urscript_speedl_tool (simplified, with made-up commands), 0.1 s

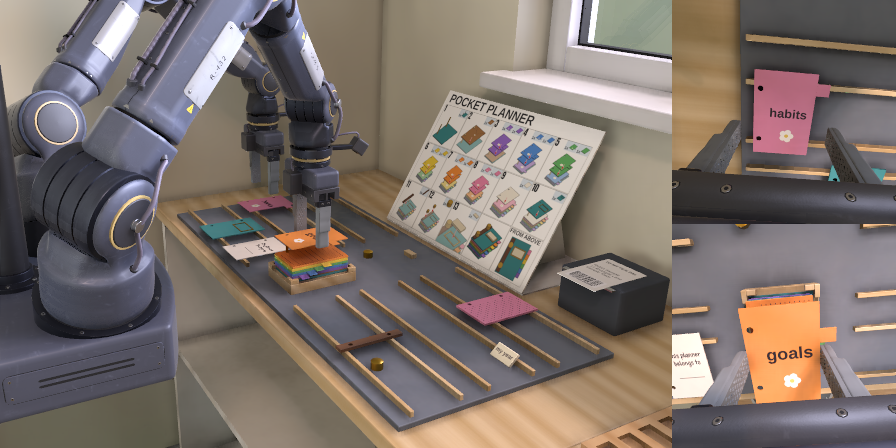R -39 459 1186, 0 100 -1, 49 0 -87, 69. L -152 485 1552, 0 100 -1, 48 0 -88, 83. Base. Camera 552, 0 35 94, 100 -1 0

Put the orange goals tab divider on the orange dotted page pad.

right: speedl(in_tool([-0.004, -0.006, 0.004, 0.00, 0.00, 0.00]), a=5)
right: rq_move(113)
left: speedl(in_tool([0.000, 0.000, 0.000, 0.00, 0.00, 0.00]), a=5)
left: rq_move(61)
set_base([0.000, 0.000, 0.00])
